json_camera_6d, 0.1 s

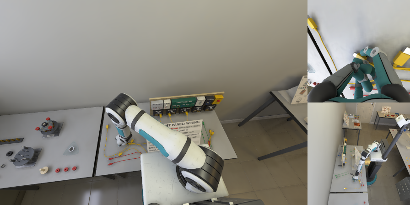R -278 322 1040, -35 38 86, 31 91 -27, 25, tips 0 32 87, 19 -7 147, -2 -9 125, -12 17 146, 17 5 104. Base. Camera 1848, 0 -60 -80
{"arm": {"position": [-0.278, 0.322, 1.040], "rotation": [0.883, -0.173, 0.435, 0.312, 0.911, -0.271], "gripper": 0.025, "thumb": [0.000, 0.032, 0.087], "index": [0.019, -0.007, 0.147], "middle": [-0.002, -0.009, 0.125], "ring": [-0.012, 0.017, 0.146], "little": [0.017, 0.005, 0.104]}, "base": [0.000, 0.000, 0.000]}

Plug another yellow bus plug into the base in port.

{"arm": {"position": [-0.278, 0.324, 1.042], "rotation": [0.884, -0.172, 0.434, 0.310, 0.911, -0.271], "gripper": 0.030, "thumb": [0.000, 0.029, 0.100], "index": [0.020, -0.007, 0.146], "middle": [-0.012, -0.017, 0.107], "ring": [-0.012, 0.016, 0.147], "little": [0.020, 0.006, 0.094]}, "base": [0.000, 0.000, 0.000]}
